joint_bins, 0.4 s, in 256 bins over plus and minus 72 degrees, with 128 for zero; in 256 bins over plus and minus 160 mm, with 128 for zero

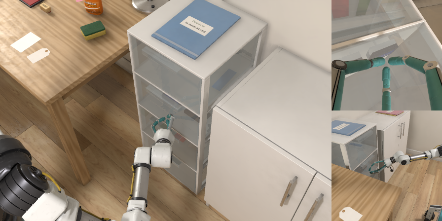R joints 46 31 -54 95 40 -21 -30, 774 12 511, 61 67 -42, -10 59 80, 9, tips 0 -10 199, 8 5 199, -11 6 200. Torso joints 105. Camera 126 -829 1909, 38 49 -78, 77 -64 -3

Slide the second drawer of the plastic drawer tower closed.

130 127 127 126 129 128 127 17 128 128 128 128 128 128 129 127 128 128
